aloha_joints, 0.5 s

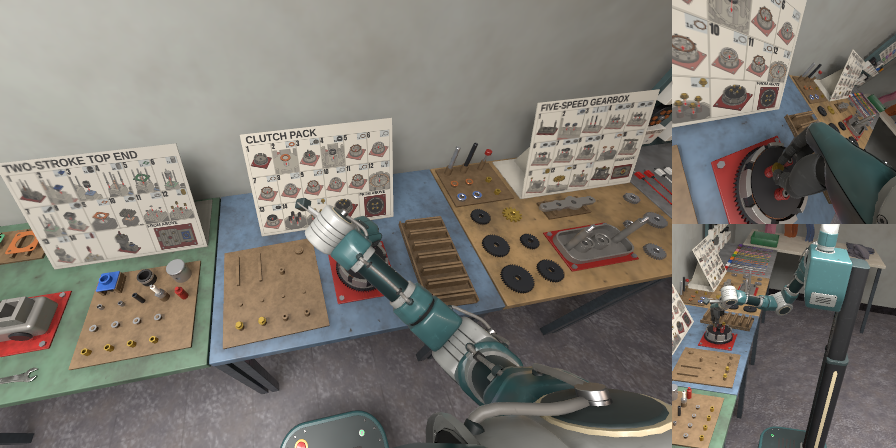R joints 20 18 -36 104 -12 -108 83, 504 -143 905, 1 0 -100, 56 -83 1, 0, tips 15 36 124, 16 58 125, 7 45 63, -10 42 56, -22 42 51. Torso joints 816. Base. Head -11 53. Camera 126 -17 1529, 59 -11 -80, -19 -98 0
[0.357, 0.310, -0.634, 1.809, -0.213, -1.892, 1.457, 0.00, 0.015, 0.036, 0.124, 0.016, 0.058, 0.125, 0.007, 0.045, 0.063, -0.010, 0.042, 0.056, -0.022, 0.042, 0.051, 0.816, 0.000, 0.000, 0.000, -0.192, 0.924]

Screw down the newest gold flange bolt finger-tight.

[0.325, 0.464, -0.663, 1.920, -0.057, -1.665, 1.220, 0.04, 0.015, 0.034, 0.125, 0.016, 0.061, 0.126, 0.007, 0.045, 0.063, -0.010, 0.042, 0.056, -0.022, 0.042, 0.051, 0.816, 0.000, 0.000, 0.000, -0.193, 0.924]
